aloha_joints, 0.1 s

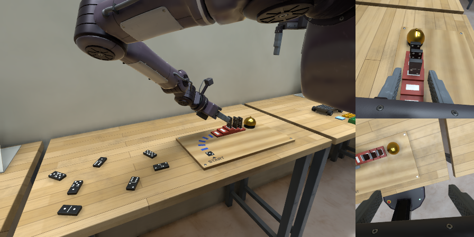R joints 133 34 -117 100 -83 33 149, 482 -174 337, 0 0 -100, 0 -100 0, 110. L joints 76 51 -110 95 -15 22 -122, 515 65 87, 16 -80 -57, -98 -19 0, 44. Torso joints 758. Base. Camera -148 397 379, 91 -19 -38, -22 -98 -2
[1.331, 0.891, -1.914, 1.650, -0.261, 0.379, -2.133, 0.40, 2.316, 0.597, -2.048, 1.746, -1.454, 0.583, 2.606, 1.00, 0.758, 0.000, 0.000, 0.000]

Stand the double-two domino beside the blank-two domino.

[1.336, 0.902, -1.914, 1.657, -0.265, 0.383, -2.135, 0.40, 2.316, 0.598, -2.048, 1.747, -1.454, 0.583, 2.607, 1.00, 0.758, 0.000, 0.000, 0.000]
